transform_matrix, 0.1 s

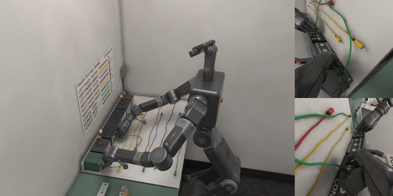R 550 109 32, 61 8 -79, -13 99 0, 0, tips 20 37 105, 21 54 107, 6 44 64, -10 41 58, -21 41 52. L 514 415 29, 58 27 -76, -11 96 26, 0, tips 18 -36 106, 20 -52 106, 6 -44 64, -10 -42 57, -22 -41 52. Base. Camera -179 1482 1296, 29 -80 -53, -94 -34 -1
right matrix: -0.784 -0.128 0.608 0.550 -0.103 0.992 0.077 0.109 -0.613 -0.003 -0.790 0.032; gripper: 0.000; thumb: 0.020 0.037 0.105; index: 0.021 0.054 0.107; middle: 0.006 0.044 0.064; ring: -0.010 0.041 0.058; little: -0.021 0.041 0.052
left matrix: -0.804 -0.112 0.584 0.514 0.064 0.960 0.273 0.415 -0.591 0.257 -0.765 0.029; gripper: 0.000; thumb: 0.018 -0.036 0.106; index: 0.020 -0.052 0.106; middle: 0.006 -0.044 0.064; ring: -0.010 -0.042 0.057; little: -0.022 -0.041 0.052
base: 0.000 0.000 0.000

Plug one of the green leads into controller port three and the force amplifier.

right matrix: -0.778 -0.123 0.616 0.559 -0.098 0.992 0.075 0.107 -0.620 -0.002 -0.785 0.034; thumb: 0.019 0.043 0.103; index: 0.021 0.047 0.104; middle: 0.006 0.045 0.063; little: -0.021 0.042 0.051
left matrix: -0.798 -0.119 0.591 0.523 0.060 0.960 0.274 0.416 -0.600 0.254 -0.758 0.033; thumb: 0.018 -0.043 0.102; index: 0.020 -0.048 0.104; middle: 0.006 -0.044 0.063; ring: -0.010 -0.042 0.056; little: -0.022 -0.042 0.051
